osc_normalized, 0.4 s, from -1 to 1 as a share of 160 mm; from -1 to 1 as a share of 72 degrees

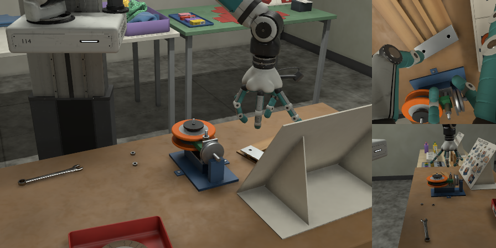R 353 615 140, 0 -1 -100, 65 -76 1, 61, tips 0 -38 146, 110 -36 132, 23 32 146, -23 31 146, -111 -36 131. Camera 1439 381 664, -89 3 -45, 3 100 1

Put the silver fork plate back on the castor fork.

[0.009, 0.039, -0.369, 0.002, 0.000, -0.045, 0.21, 0.000, 0.000, 0.000, 0.011, 0.000, -0.011, 0.001, -0.001, 0.007, -0.007, 0.006, 0.006, 0.000, 0.000, 0.000]
